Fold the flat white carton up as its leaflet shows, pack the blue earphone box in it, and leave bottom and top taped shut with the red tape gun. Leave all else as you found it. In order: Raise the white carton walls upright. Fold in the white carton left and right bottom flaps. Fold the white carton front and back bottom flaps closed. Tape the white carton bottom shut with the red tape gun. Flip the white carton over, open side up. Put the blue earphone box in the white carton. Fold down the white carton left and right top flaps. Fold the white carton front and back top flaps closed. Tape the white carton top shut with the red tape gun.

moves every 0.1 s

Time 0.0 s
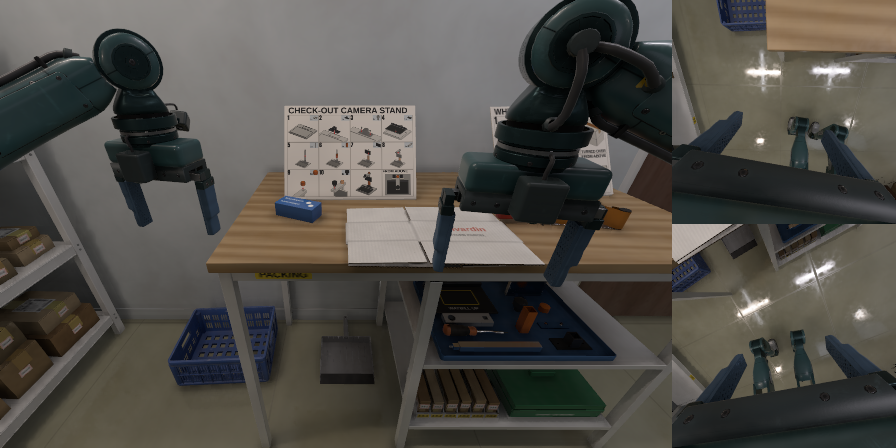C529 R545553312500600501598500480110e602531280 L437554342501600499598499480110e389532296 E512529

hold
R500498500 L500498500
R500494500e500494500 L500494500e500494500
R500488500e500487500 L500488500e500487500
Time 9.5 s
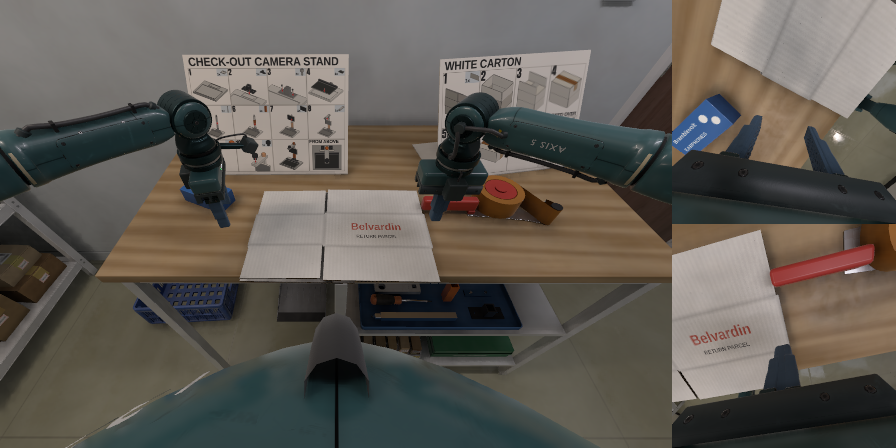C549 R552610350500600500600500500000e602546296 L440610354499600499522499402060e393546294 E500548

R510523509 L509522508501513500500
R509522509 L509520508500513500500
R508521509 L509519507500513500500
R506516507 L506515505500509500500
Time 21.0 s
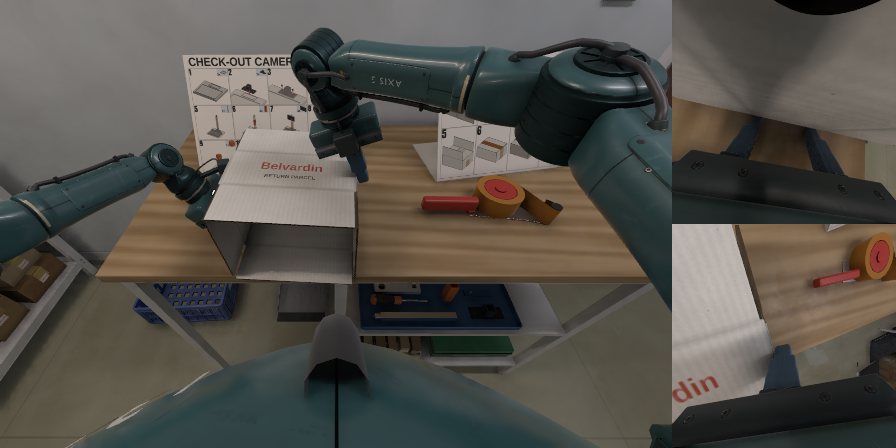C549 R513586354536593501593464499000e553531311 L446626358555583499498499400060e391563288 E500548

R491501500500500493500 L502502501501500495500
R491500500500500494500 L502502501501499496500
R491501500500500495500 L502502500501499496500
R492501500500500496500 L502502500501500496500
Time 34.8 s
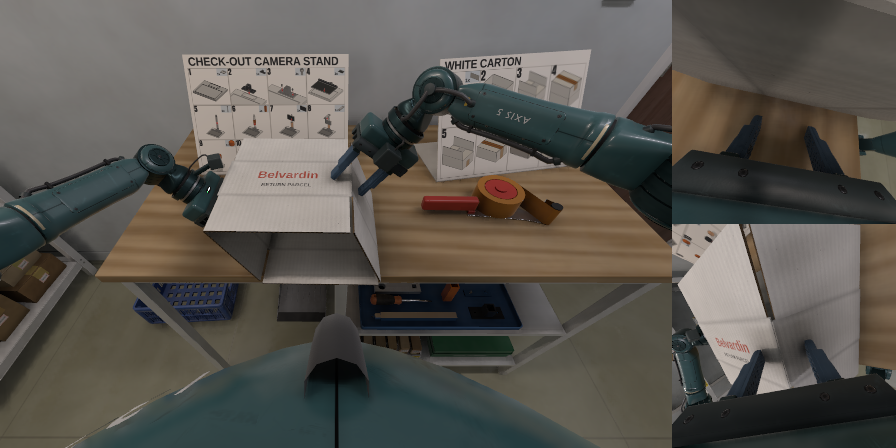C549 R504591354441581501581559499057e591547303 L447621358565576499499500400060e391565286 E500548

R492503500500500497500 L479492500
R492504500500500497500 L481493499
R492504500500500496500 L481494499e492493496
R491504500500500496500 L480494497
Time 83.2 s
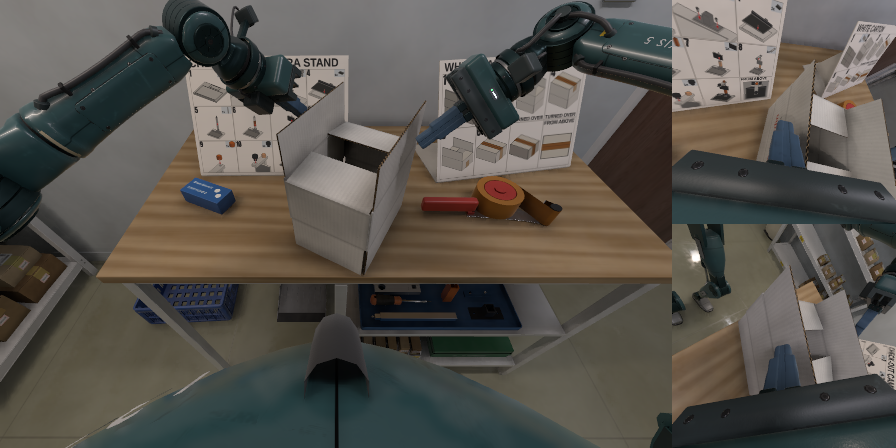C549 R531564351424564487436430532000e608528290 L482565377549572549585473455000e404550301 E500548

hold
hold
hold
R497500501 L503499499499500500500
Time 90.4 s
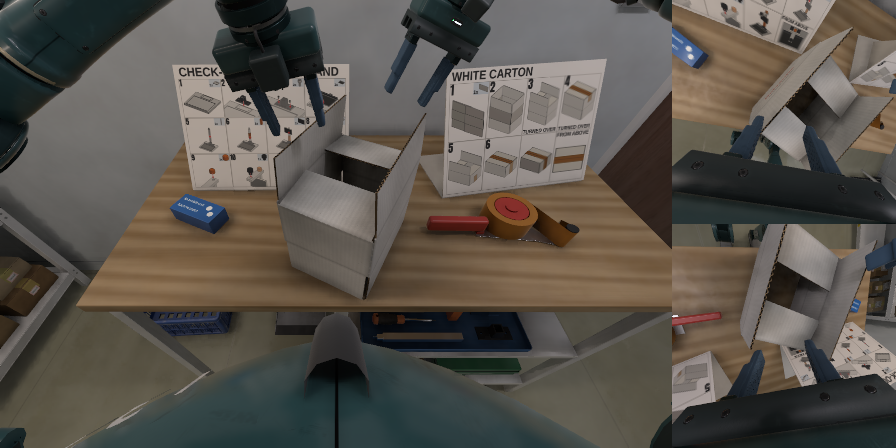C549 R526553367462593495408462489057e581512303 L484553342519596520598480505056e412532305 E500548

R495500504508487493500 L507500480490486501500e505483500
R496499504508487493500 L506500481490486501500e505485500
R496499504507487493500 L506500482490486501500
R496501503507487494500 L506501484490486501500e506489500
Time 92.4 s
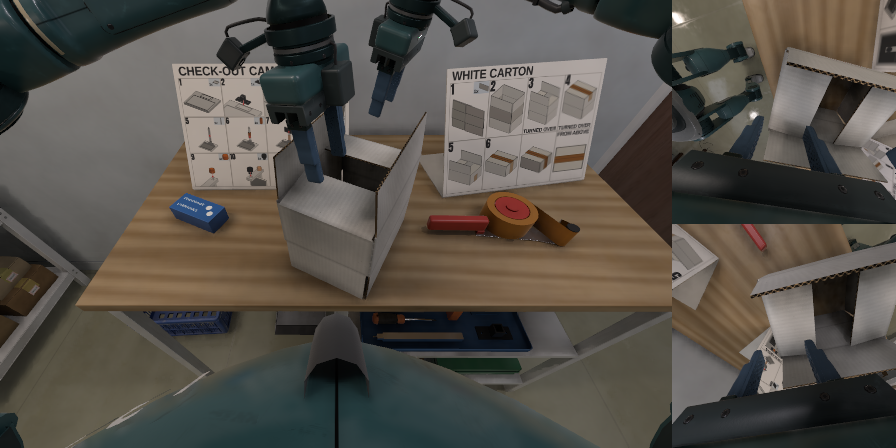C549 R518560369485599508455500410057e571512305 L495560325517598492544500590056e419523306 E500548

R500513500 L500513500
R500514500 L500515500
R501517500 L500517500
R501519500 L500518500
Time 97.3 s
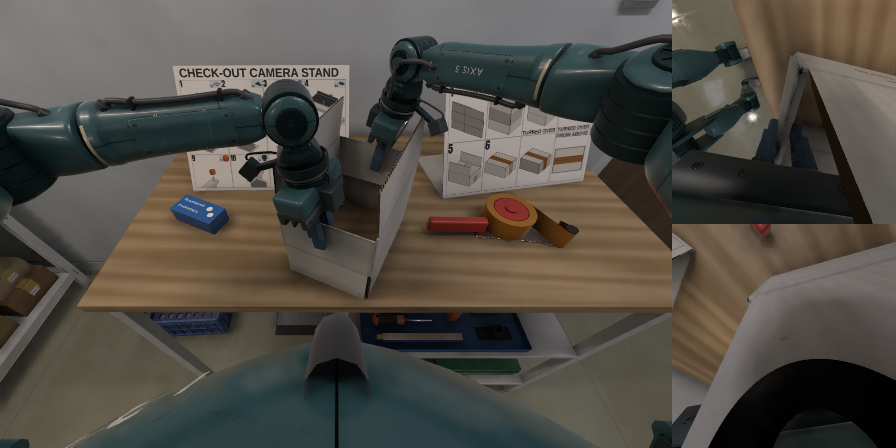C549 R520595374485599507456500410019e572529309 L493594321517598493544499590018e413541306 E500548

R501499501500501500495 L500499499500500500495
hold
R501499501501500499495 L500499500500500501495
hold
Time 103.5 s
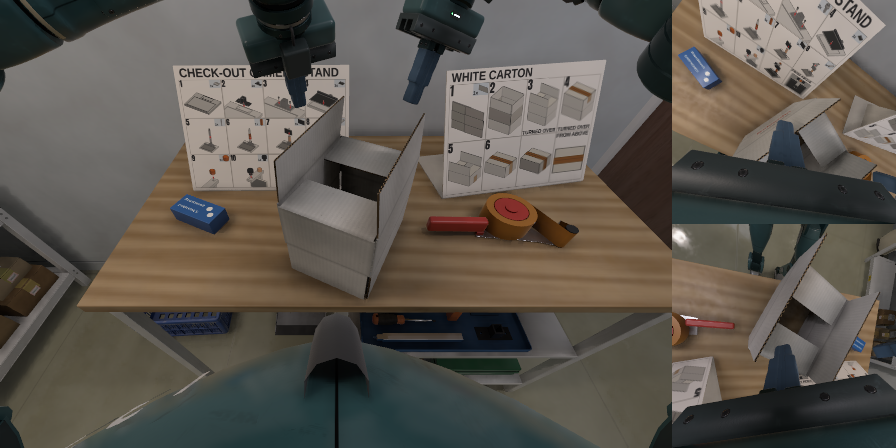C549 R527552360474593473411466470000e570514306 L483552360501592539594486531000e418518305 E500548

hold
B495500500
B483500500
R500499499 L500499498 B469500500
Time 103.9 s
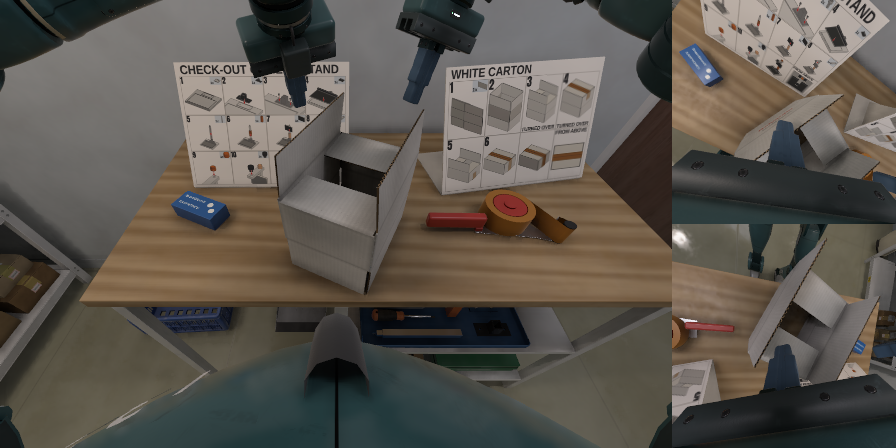C549 R527553360474592472411466470000e570514305 L483553360501592538594486531000e418518304 E500548

B462500500
R500498497500500500500 B465500500
B479500500
hold
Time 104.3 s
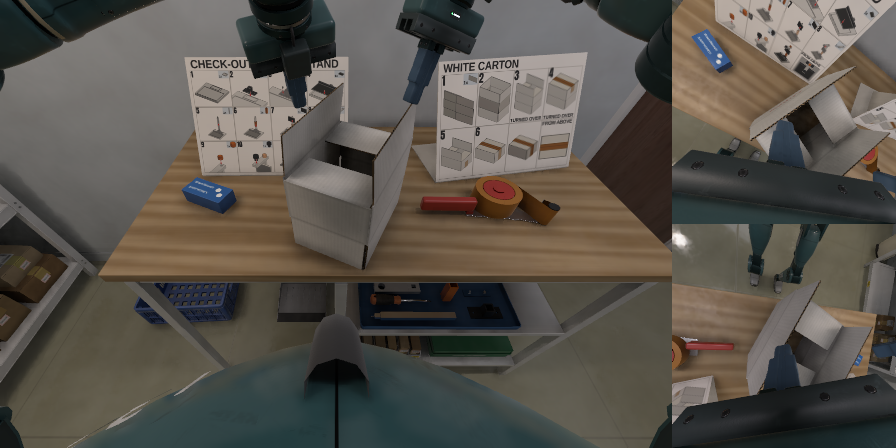C548 R527552360474593473411466470000e570515308 L483552360501592539594486531000e418518306 E500548

hold
R500502503
hold
hold
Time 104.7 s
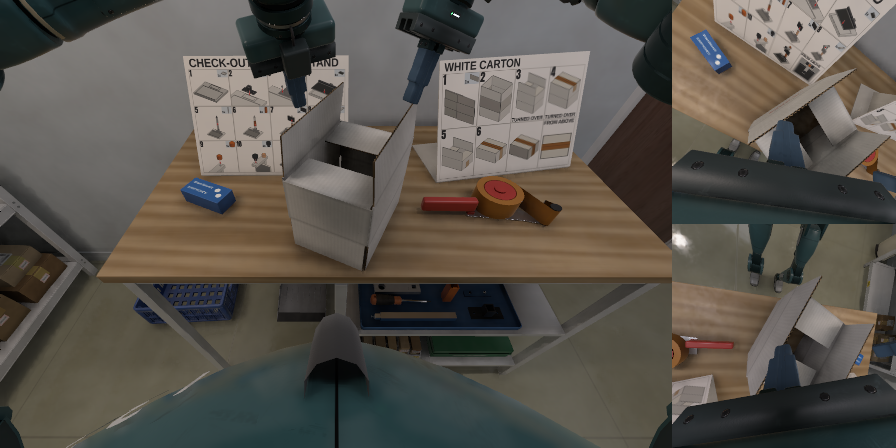C549 R527552360474592472411466470000e569515307 L482552360501592539594486531000e418518305 E500548

hold
R501500500500501500500 L500500502500501500500
R504500494499506503500 L497499511503507499500
R507500489498512505500 L494499520506513498500
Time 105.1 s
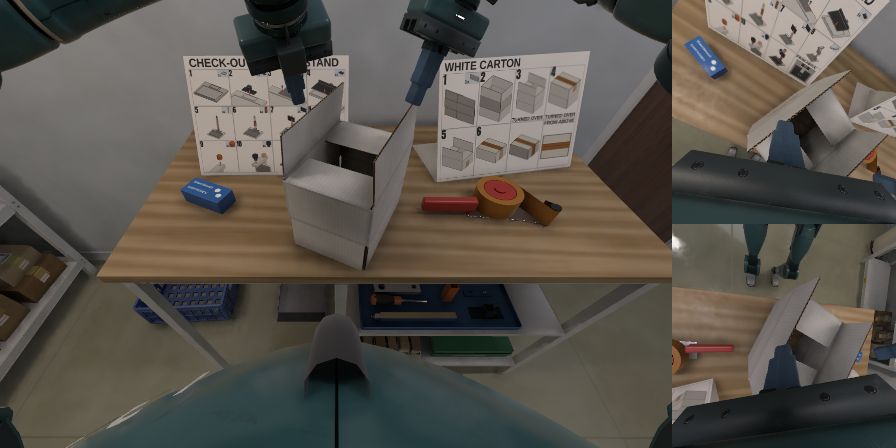C549 R528552358470591473410463476000e573514306 L482552363505591541596484524000e417519305 E500548

R508500488497515506500 L493500522508515498500
R507500489497516507500 L493500521508515498500
R505500490497515507500 L494500519508515498500
R505500491496515507500 L495501518508515497500
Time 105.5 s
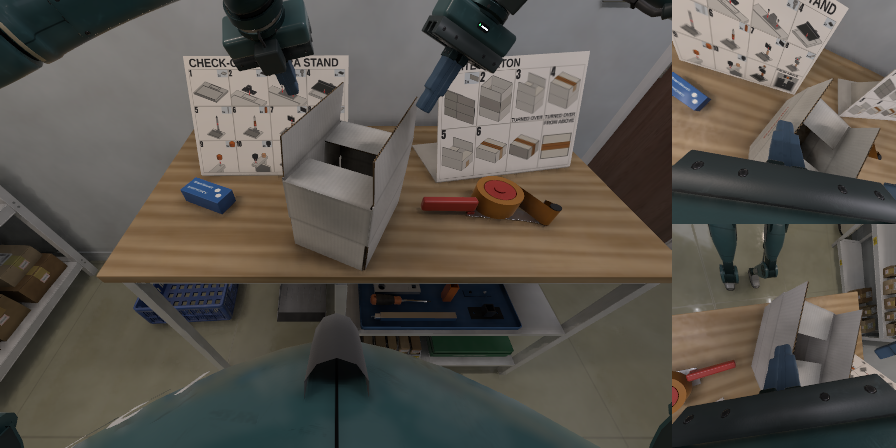C549 R530552354455587478411454499000e589515300 L479552372518585549598480499000e411523304 E500548

R505500493496515507500 L496501516507516497500
R504501494497515506500 L497501514507516498500
R502502495497515506500 L498501511508515498500
R502501497497515507500 L499502508508515498500
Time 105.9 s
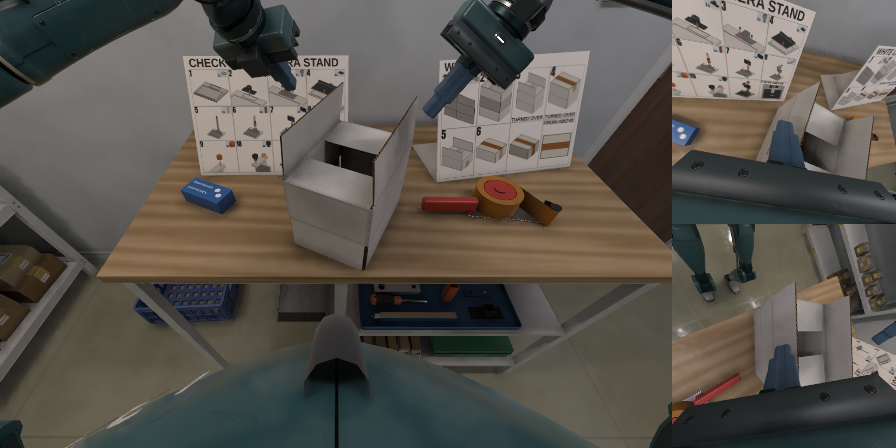C549 R532553352442581486419446522000e600518294 L478553378534578552594478473000e406529302 E500548

R501501498497515507500 L500502506508515498500e489509495
R500502499497513506500 L501502504507514497500
R499503500498507506500 L501504501504509498500
R498505500499500506500 L500507500500503498500
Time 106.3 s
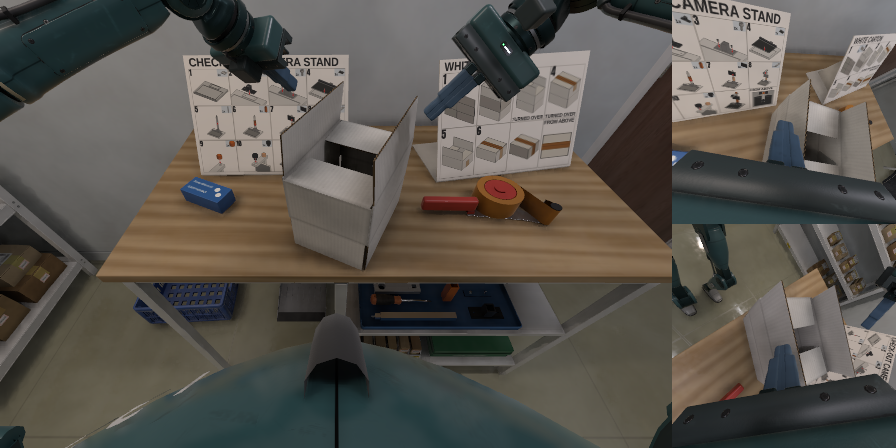C549 R532553352433574493429439535000e607520290 L478554380545573552587478456000e402532300 E500548

R498509500499497506500 L502510499
R498513500499497506500 L503513499499500498500
R497515501500497506500e501510502 L503515499
R497516502500497506500 L503516498499500499500
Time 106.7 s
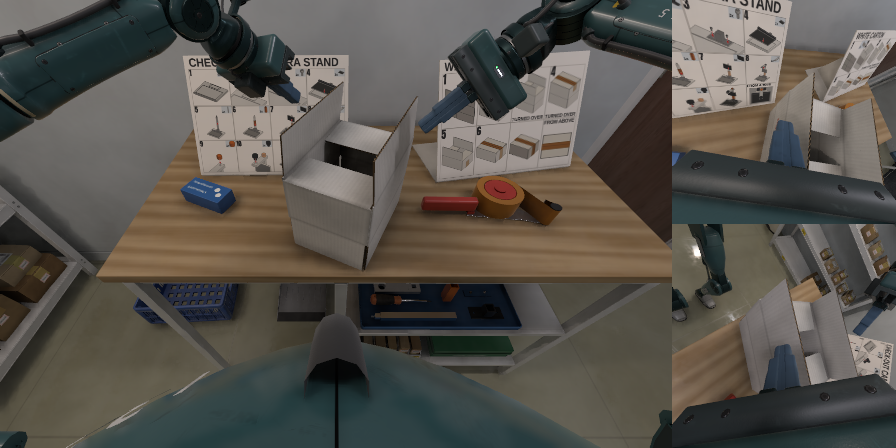C549 R531559352427568489433433533000e607525291 L479560379547573551586475456000e401536300 E500548

R496518503499497506500 L504518497499500498500
R496518504499497506500 L504517496
R497511503 L502511498
R499503501500500501500 L501503499
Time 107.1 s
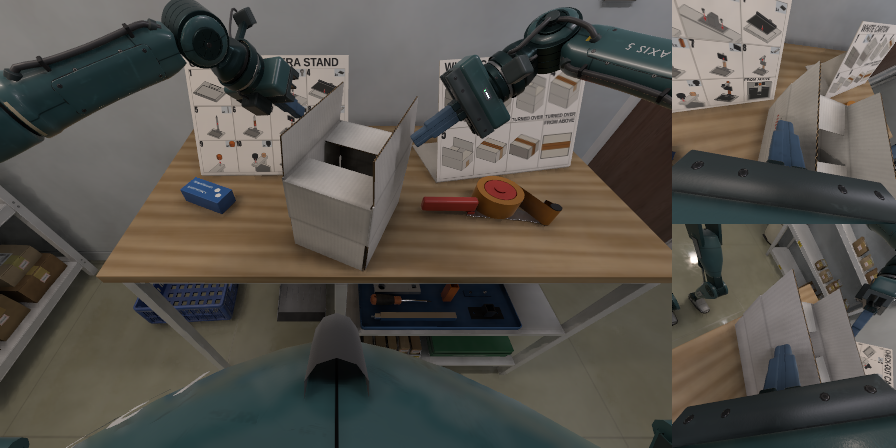C549 R529565353423562485437429531000e606530293 L480566378548572550586474456000e400539300 E500548

hold
hold
R497500502 L504500499
R493500504 L508500497499499500500
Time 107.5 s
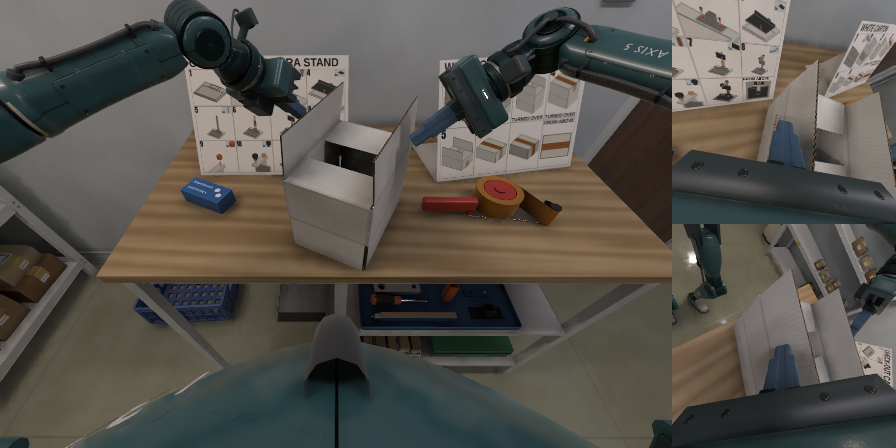C549 R528565354423562486437429531000e606531293 L482566378548572550586473456000e401539300 E500548

R492499505 L509499496
R493499504 L509499497
R493499504 L509500497
R493500504 L508501496501500501500
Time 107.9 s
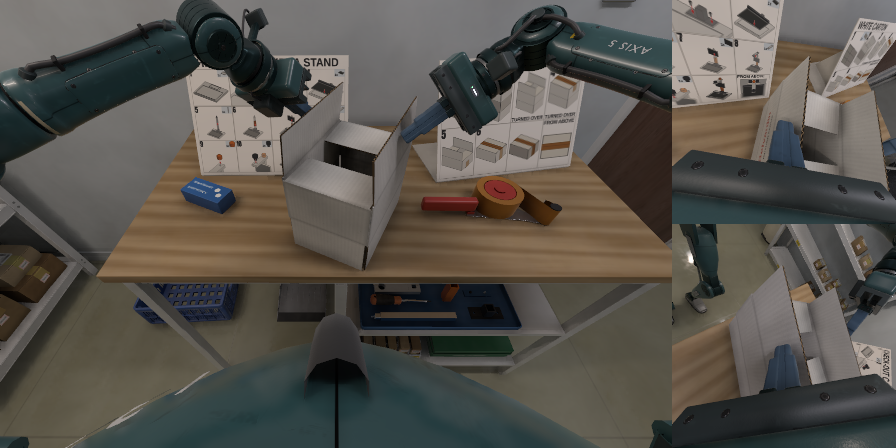C549 R525565356423562486437429531000e603530295 L486566376547573550586474457000e403539301 E500548

R492501504 L507500496
R492501504 L508500496501500501500
R492501503 L509500496501501501500
R492501503 L509501496500501501500
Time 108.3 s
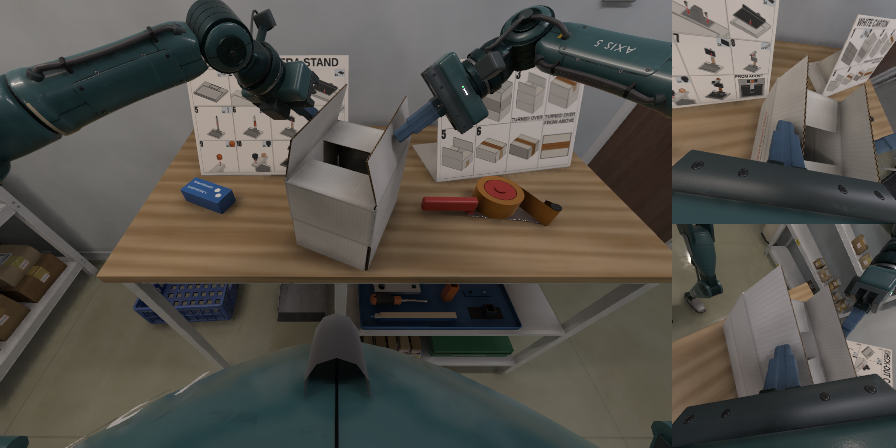C549 R522565357423563485436430532000e601531297 L488566375545573551587477457000e404538302 E500548

R491501504 L509500496500500501500e504495502
R491501504 L509500495501501501500
R493501502
L505500497
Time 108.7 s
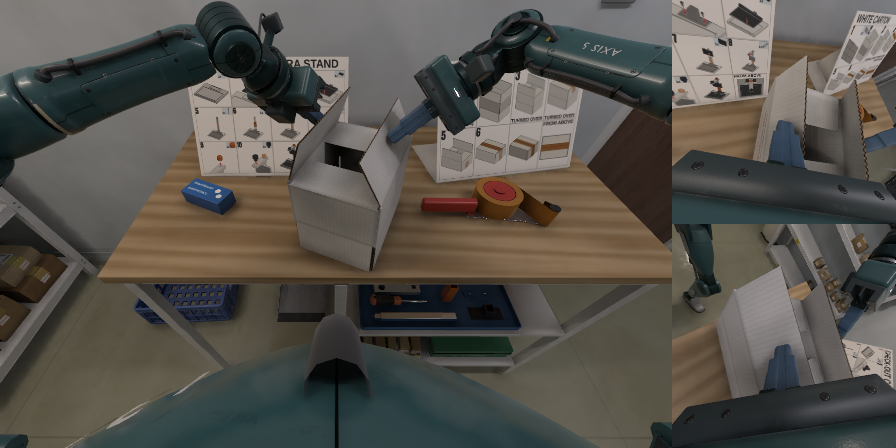C549 R521566358424563486436430532000e598531299 L490567374544573552588479457000e405538303 E500548

hold
hold
R493500502 L508500497500501500500
R491501503 L511501496501501501500
R492501502 L509501496
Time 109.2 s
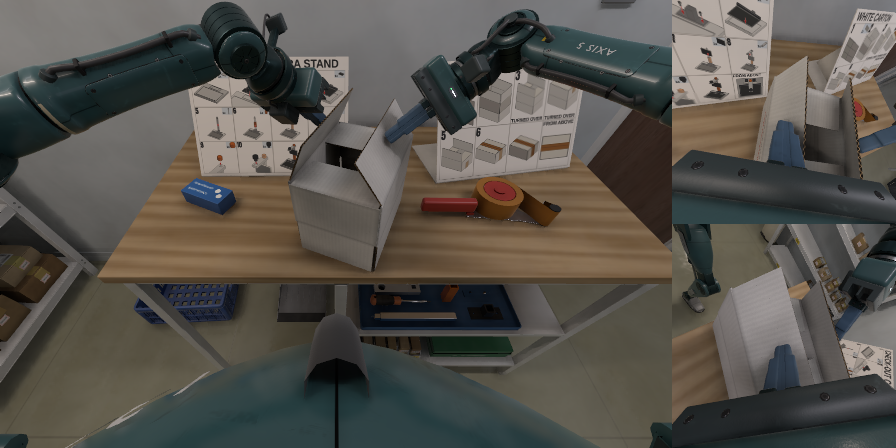C549 R519567359424563486436430532000e597531299 L491567374542574553588481457000e406537303 E500548

hold
R496500501
hold
hold
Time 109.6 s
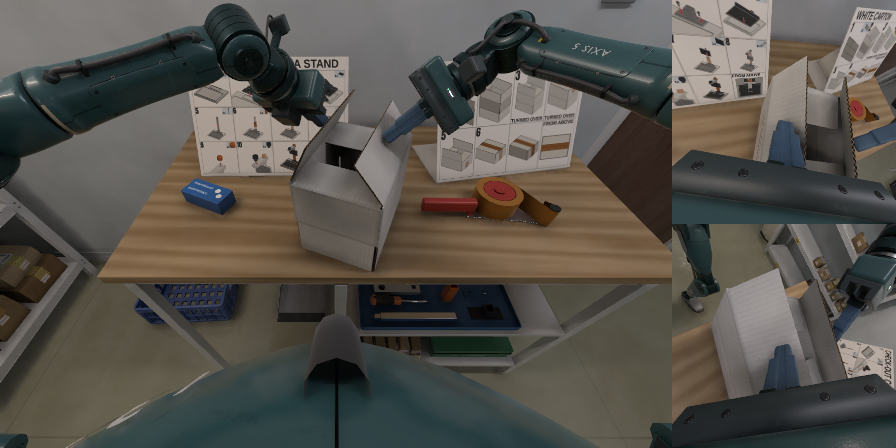C549 R519567359424563486436430532000e597531300 L492568373542574553588481457000e407537303 E500548

hold
R495501500 L506501498500501500500
R493503500 L508503498500501501500
R492504501 L509504498500501501500
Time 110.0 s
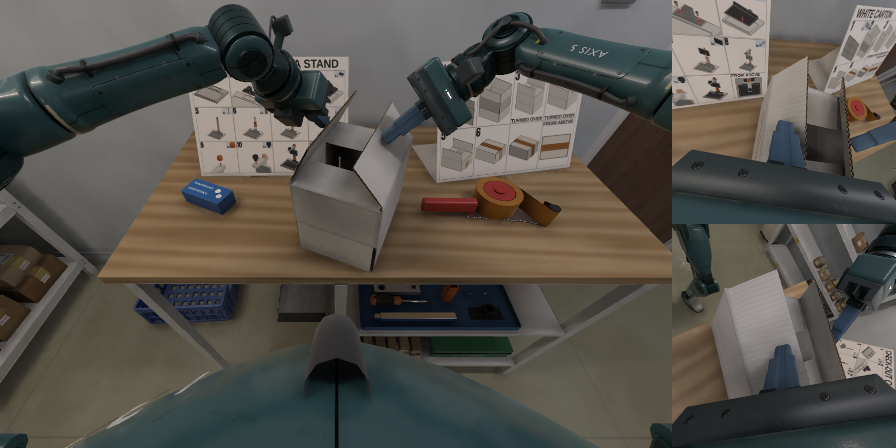C549 R518568360424563486436430532000e596532300 L493568373541574553588482456000e408537304 E500548

R492504501 L509505498501500501500
R492505501 L509506498501500501500
R492506501 L509507498500501501500
R492506501 L509507499500501502500
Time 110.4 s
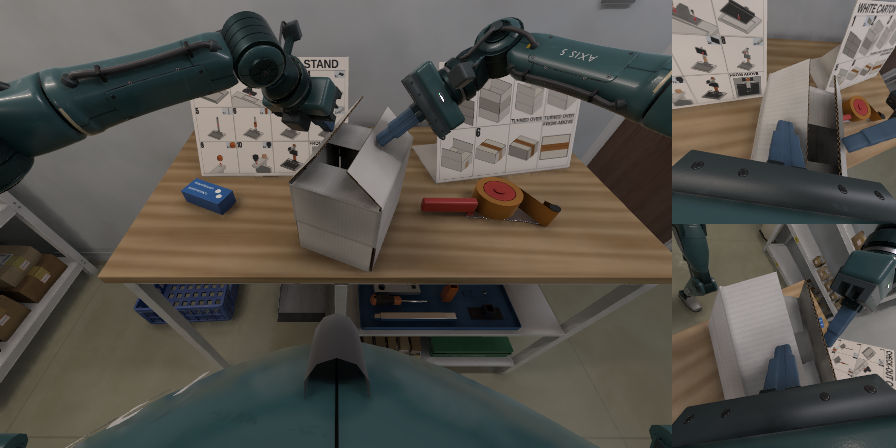C549 R516569360423563486436429532000e595533301 L495570372539574554589485456000e410537305 E500548

R492506501 L508507499501501502500
R492507501 L509507499501501502500
R492507500 L509508498501501502500
R492507500 L509508498501500502500
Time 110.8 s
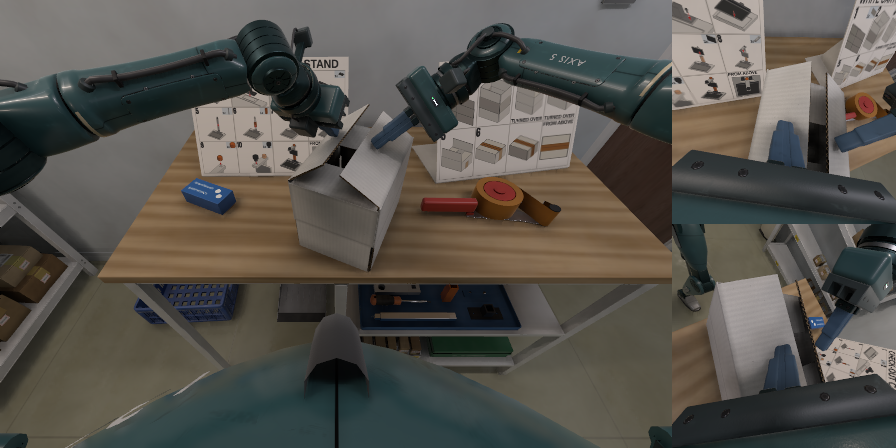C549 R514571361424563486436430532000e594534302 L497572372536575555589490456000e412537306 E500548

R492508500 L508507499501500502500
R493508500 L508507499501501501500
R493507500 L507508498501501501500
R494507500 L506508498501501501500
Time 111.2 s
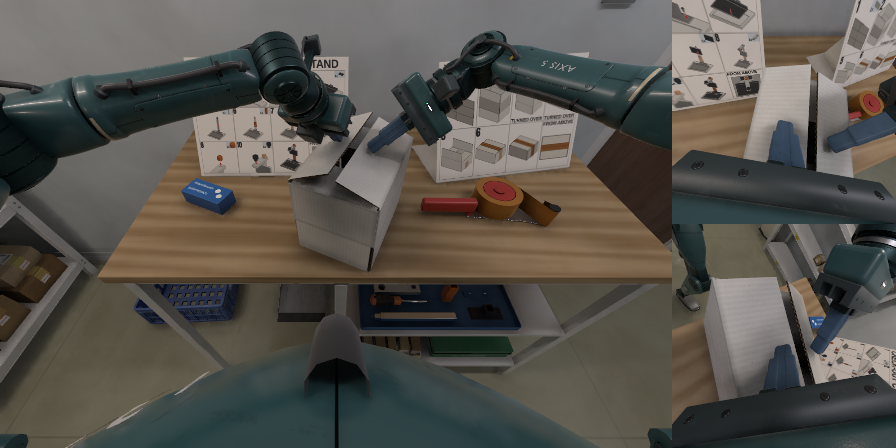C549 R512573361423563486436430531000e592535303 L499574372533575557590494456000e414538307 E500548

R494507500 L506508498501501501500
R495507500 L506508498501501501500
R496507500 L506508498500501502500
R496507500 L505508498500501502500
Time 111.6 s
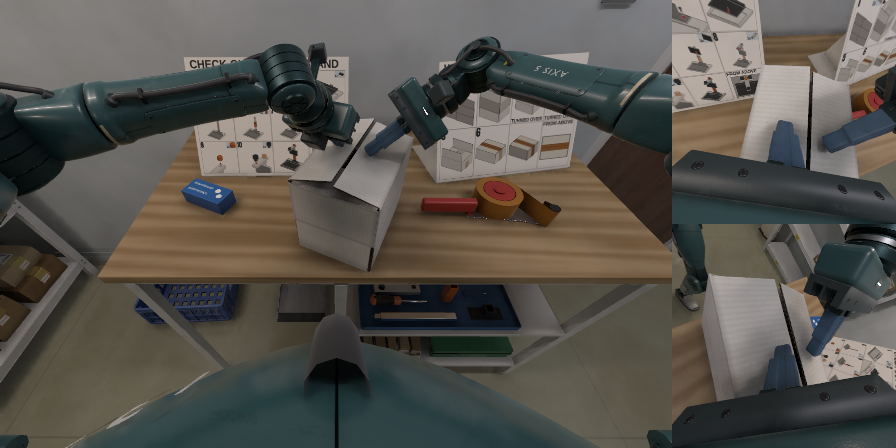C549 R511575362423563486436429531000e592536303 L500576371531575559590498456000e416539307 E500548

R497507500 L505507498
R497506500 L504506498
hold
hold
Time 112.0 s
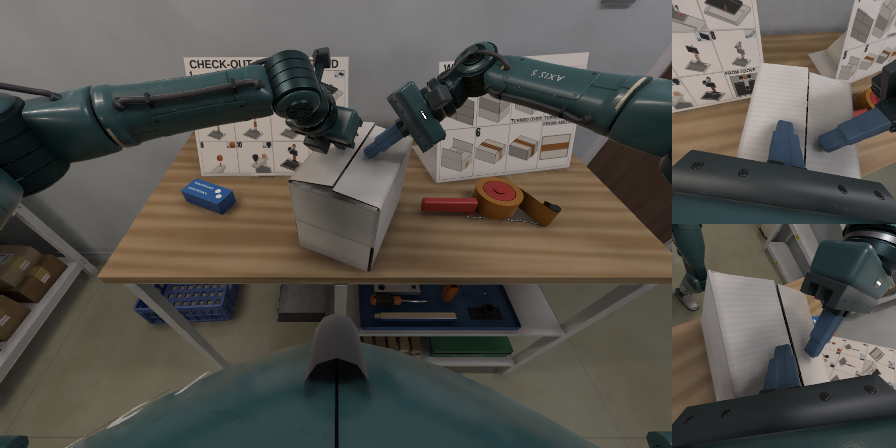C549 R511577362423563486437429531000e591536303 L501578371530575559590499456000e416539307 E500548

hold
R498503500 L501504498499499500500
R498504500e499500500 L501505497e501497500
R498505500 L501505495499498501500
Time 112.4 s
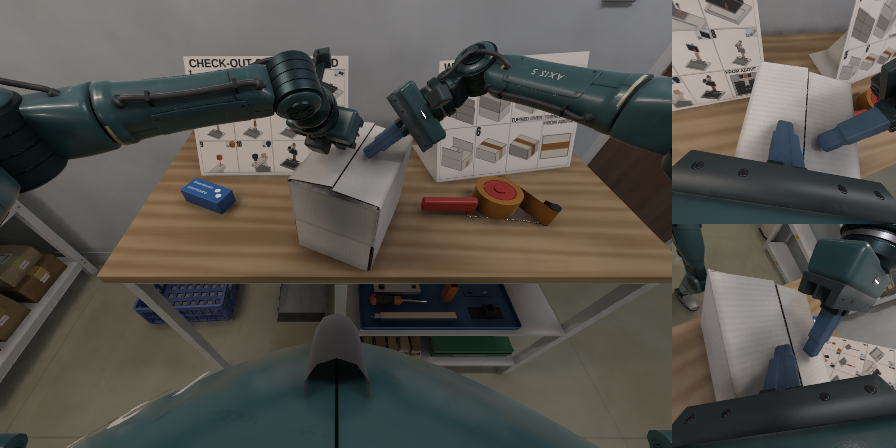C549 R511576362423562486437429531000e591535303 L501577370529575560590499457000e416537308 E500548

R498504500 L500504495499498500500
R498504500 L501504495499498500500
L501505494499498500500
R499504500 L501505494499498500500
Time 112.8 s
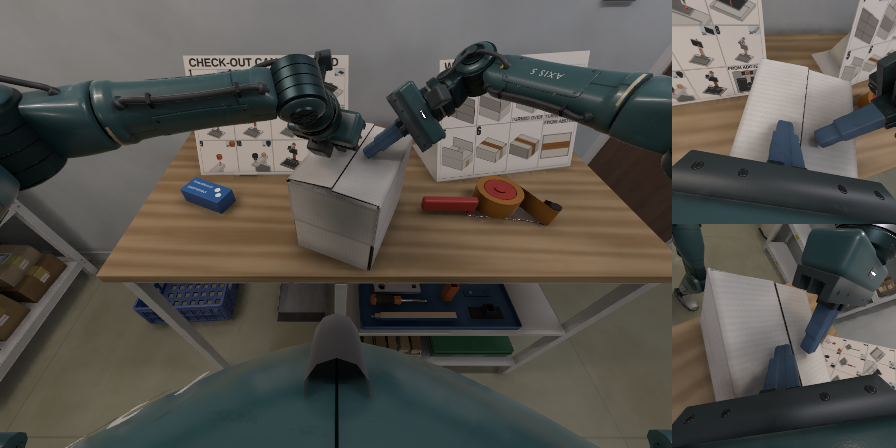C549 R511577362423562486437429531000e591536303 L501577368527575561592499460000e417537308 E500548

R499504500 L500505494
L500505494499499500500
R499504500 L500504494
L501504494
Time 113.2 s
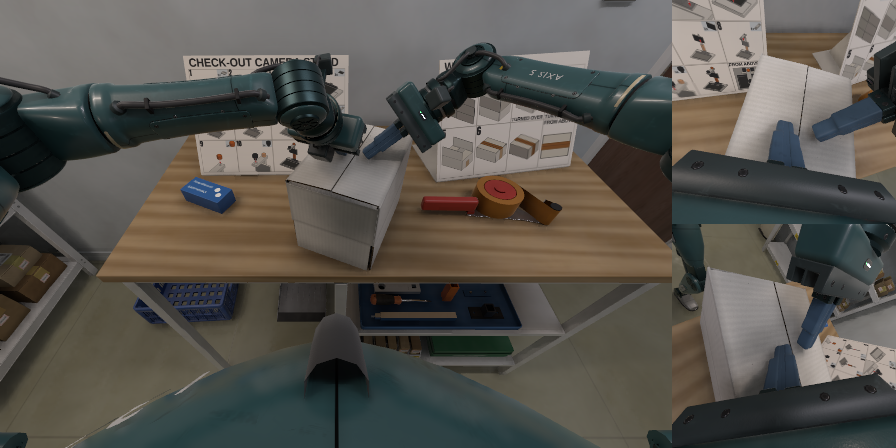C549 R511577362423562486437429531000e591536303 L501578366526574561592499462000e417537308 E500548

L501504493
R500504500 L501504493
L501503494
L501503493
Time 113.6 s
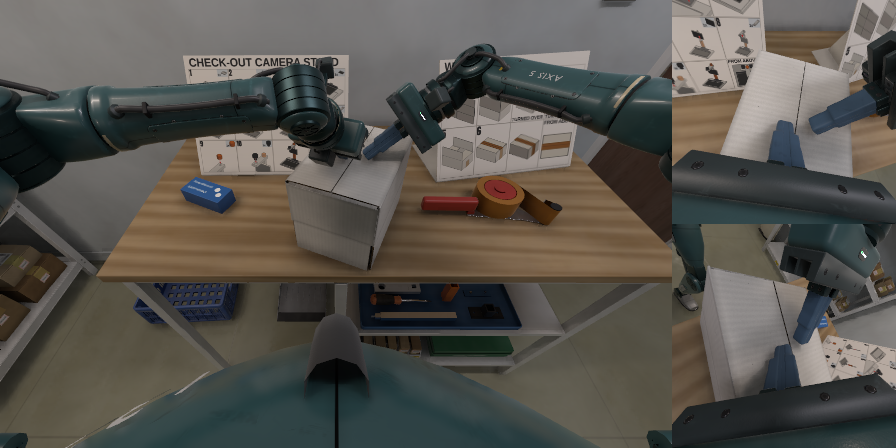C549 R511577362423562486437429531000e591536303 L502578363526574561592499462000e416537307 E500548

L501503493
L501503495
hold
hold
hold
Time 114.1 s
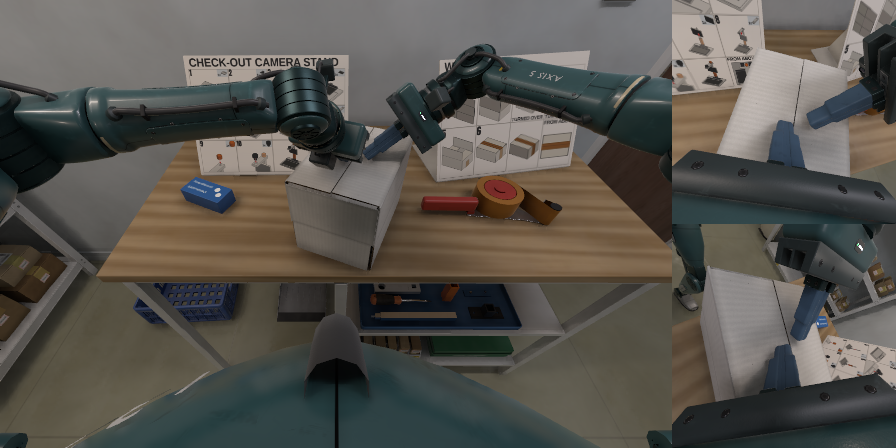C549 R511577362423562486437429531000e591536303 L502578362526575561592499462000e416538307 E500548

L502503499499500500524
L503503499
L506503499
L506503499
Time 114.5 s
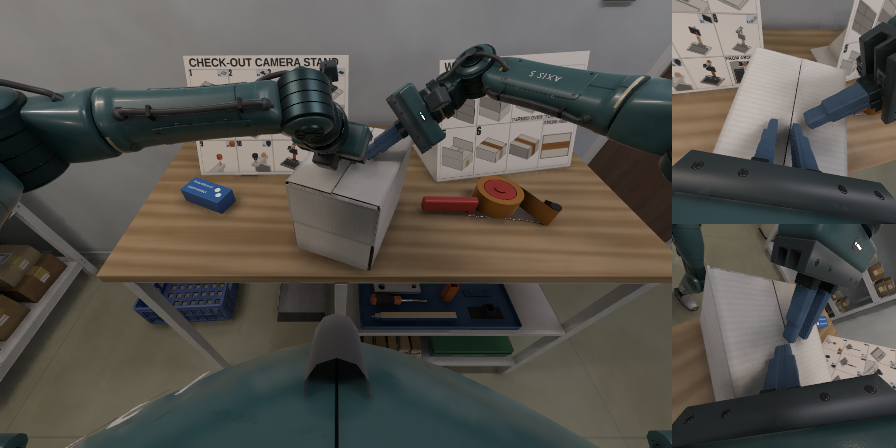C549 R511577362423562486437429531000e591536304 L503579361526575561593499462019e417538308 E500548

L507503499
L505503500
L503504500
hold
L501504500499501500500
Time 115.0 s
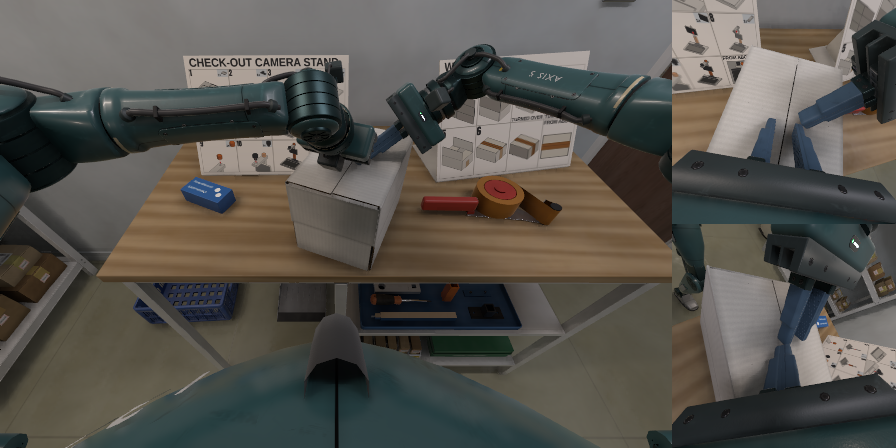C549 R511577362423562486437429531000e591536304 L505579361526575561593499462024e419538308 E500548

hold
hold
R499500500 L501504500
R499498500
R500496500
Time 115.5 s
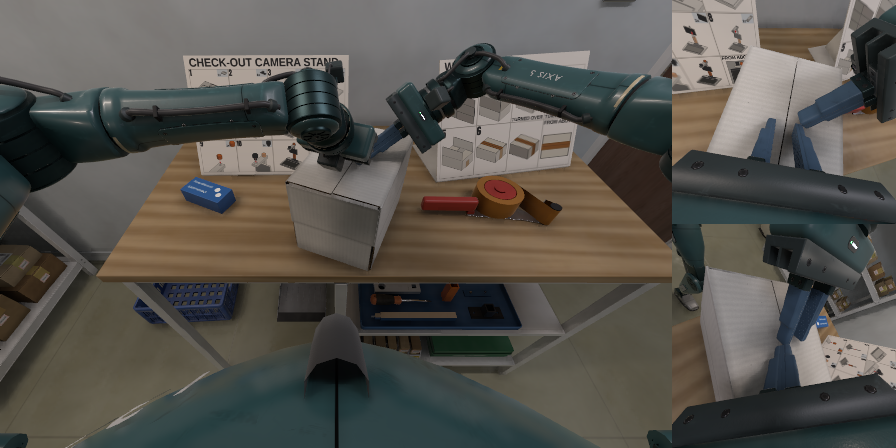C549 R511577362423563486437429531000e591536303 L505579361526575561592499461024e419538308 E500548

R500493499 L501505500
R503492499
R507492498
R511490497
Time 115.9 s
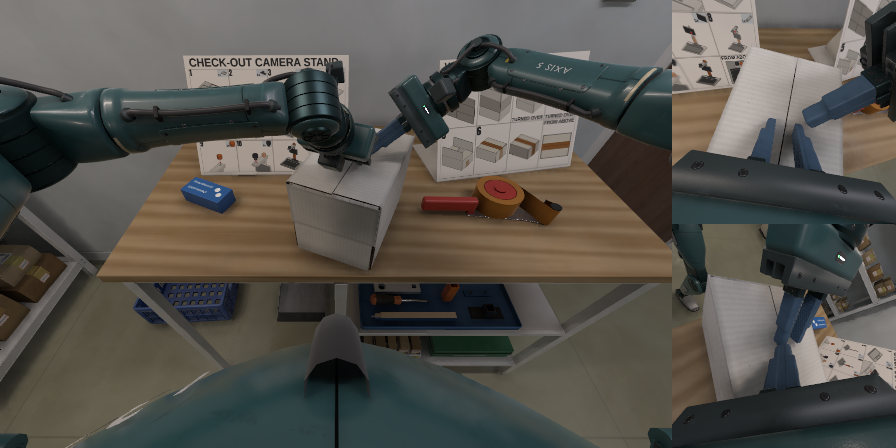C549 R512574361423562486437429531000e592534303 L505579361526575561592499461024e419538308 E500548

R512489496
R508493497
hold
hold
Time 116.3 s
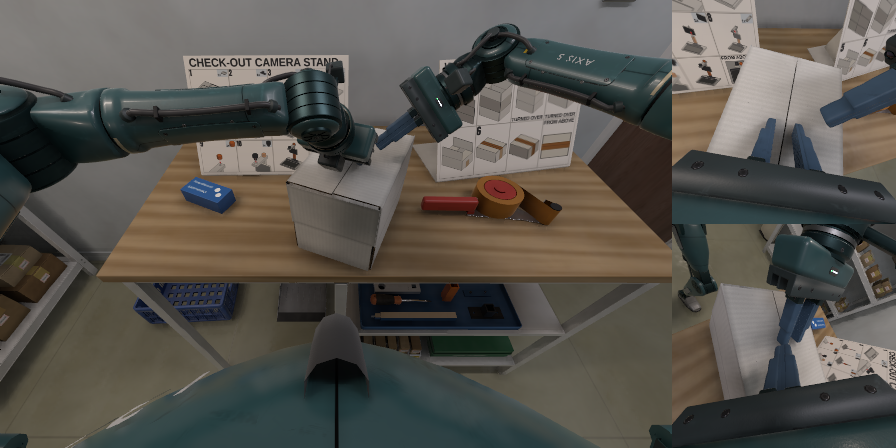C549 R515570360423562486437429531000e595533301 L505579361526575561592499461024e419538308 E500548

hold
hold
hold
R500501502
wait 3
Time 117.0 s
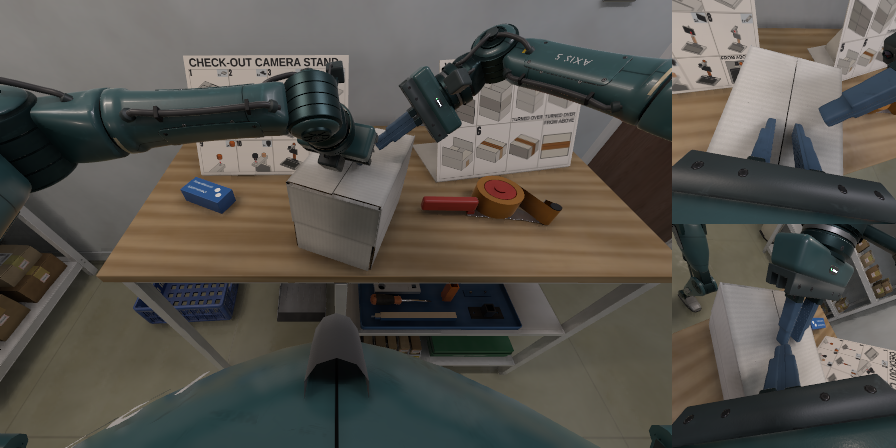C549 R515571360423562486437429531000e595533301 L505579361526575561592499461024e419538308 E500548

R504501501500501499540
R507501502499503498540
R512501503498506496540
R517501504497509494540
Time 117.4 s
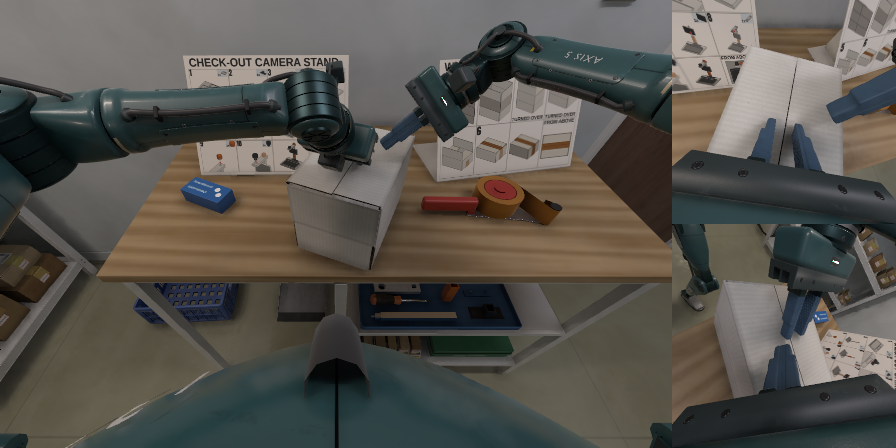C549 R519571361425566489436433537003e597532300 L505579361527575561592499461024e419538308 E500548

R521502505496510493540
R521503505496510492540
R521503506496511492536
R521503506496511493500
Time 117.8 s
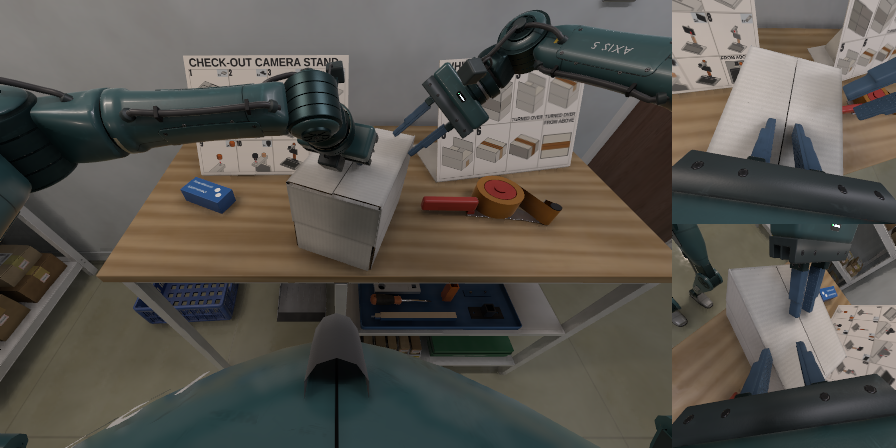C549 R529572364432574497436443551039e600528297 L505579361527575561592499461024e419538308 E500548

R521503505496510493500
R521503505496510492500
R520504505496510493500
R520504505496510493500
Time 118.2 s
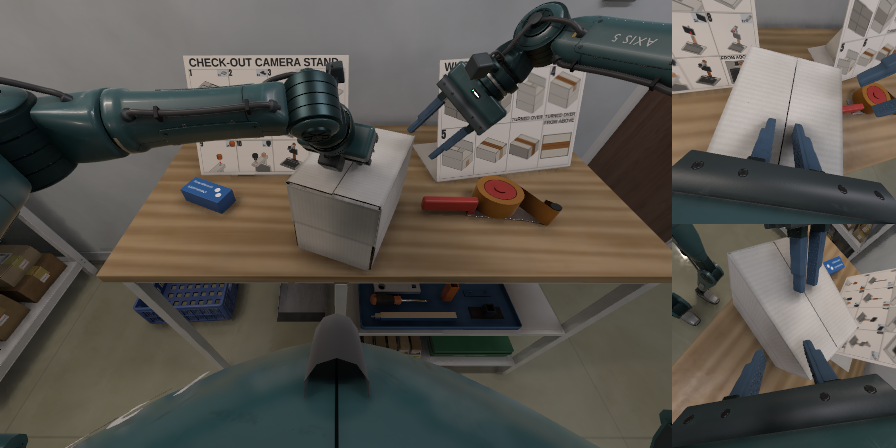C549 R538574366441580502439453564053e602525295 L505579361527575561592499461024e419538308 E500548

R521504505496511492500
R520503505496511492500
R520504505496510493500
R520504505496510493500e499490498
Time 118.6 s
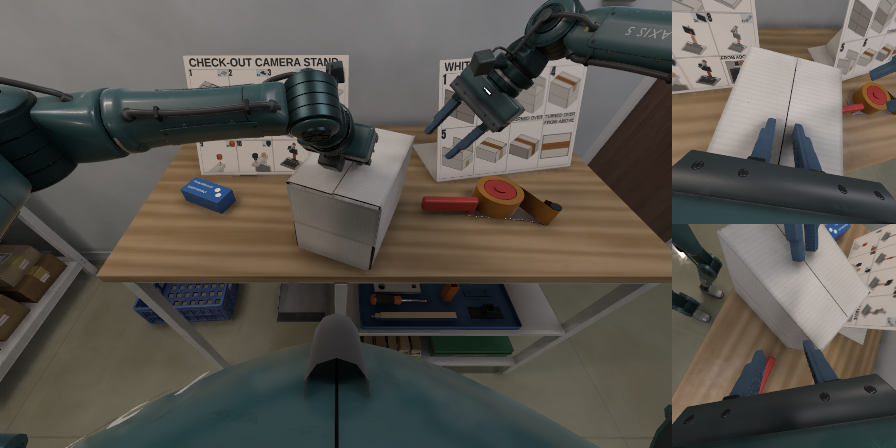C549 R547576368451587506446464576053e603522294 L505579361527575561592499461024e419538308 E500548

R521505505496510492500
R521506505496510492500
R522508505496511493500
R521508506497510493500
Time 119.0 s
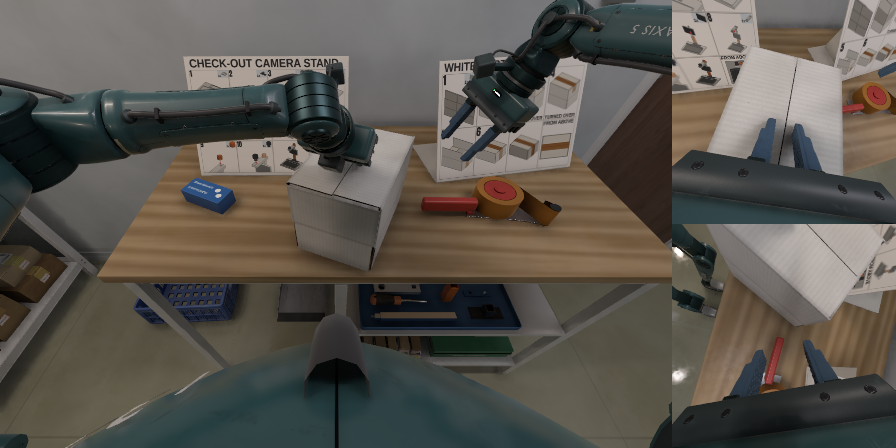C549 R557579370462592508456475586053e602519293 L505579361527575561592499461024e419538308 E500548

R521509506496510492500
R520511505496510492500
R520513504496511492500
R519513504496511493500
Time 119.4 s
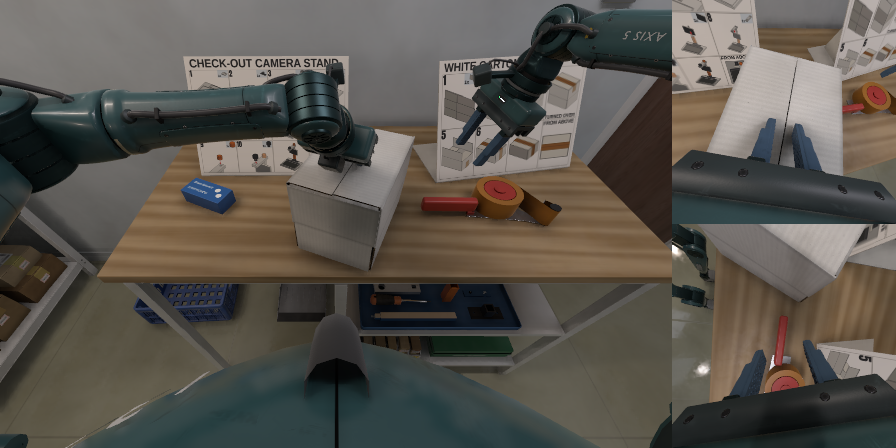C549 R566584372475596507468485594053e600519295 L505579361527575561592499461024e419538308 E500548

R518513504496510493500
R517515504496510492500e496508505
R515516503497510492500
R514518503497510493500
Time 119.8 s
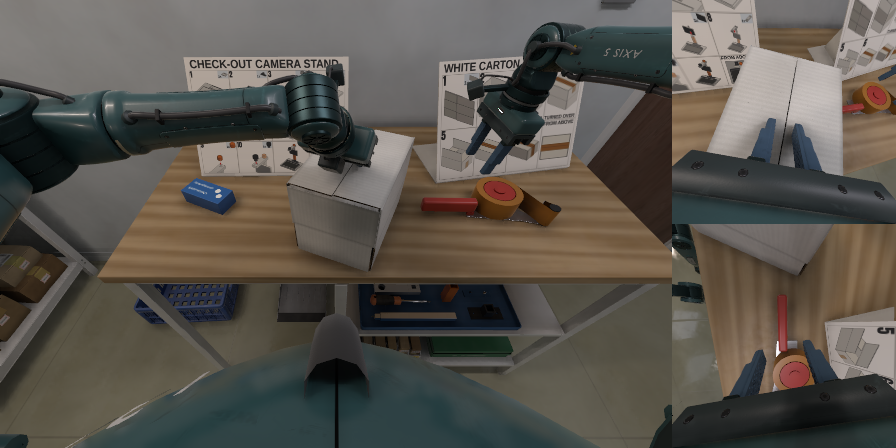C549 R574591373487599505482493598053e598522297 L505580361527575561592499461024e419538308 E500548

R512522503497510493500e494514507
R511527502497509494500
R509532502497508495500
R507533503497507495500
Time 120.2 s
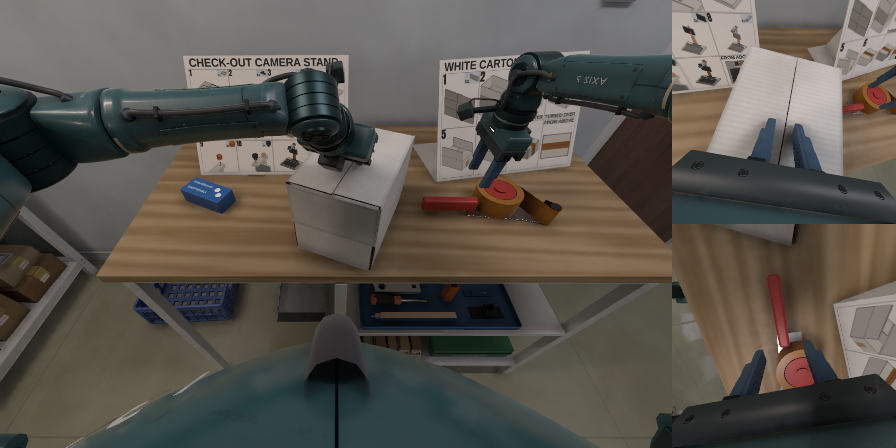C549 R578601374495600502494498600053e595527300 L505579361526575561592499461024e419538308 E500548

R504528502498505496500
R503518501499503498500
R502508500
hold
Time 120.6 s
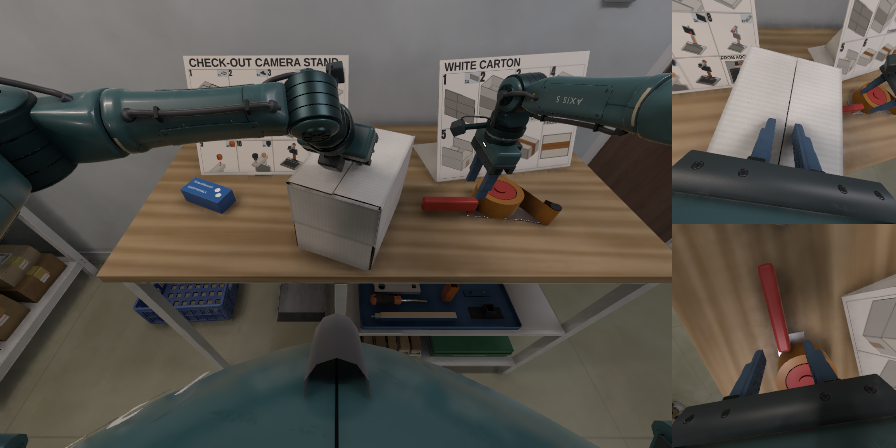C549 R580609374499600500499500600053e592532302 L505579361527575561592499461024e419538308 E500548

hold
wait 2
R500504500
R500508500
R500514500500500499500
